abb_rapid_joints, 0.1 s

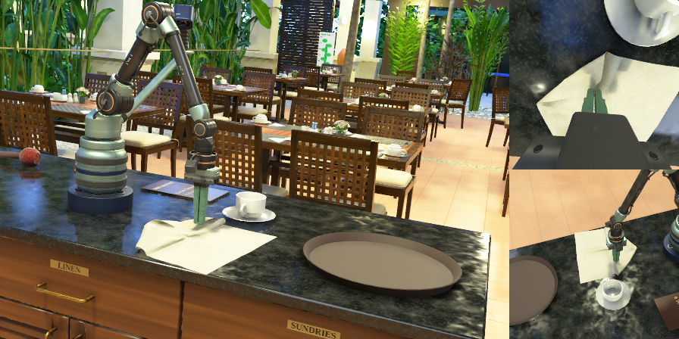R joints 5 24 130 26 -96, 319 -26 28, 1 0 -100, 100 2 1, 2. Camera 968 -1354 492, -35 91 -21, 92 37 8
MoveAbsJ [4.7,23.7,130.4,25.6,-95.6], vmax, fine, tool0;
g_MoveTo 2.3;

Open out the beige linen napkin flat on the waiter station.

MoveAbsJ [4.1,19.1,132.5,27.5,-91.5], vmax, fine, tool0;
g_MoveTo 5.1;
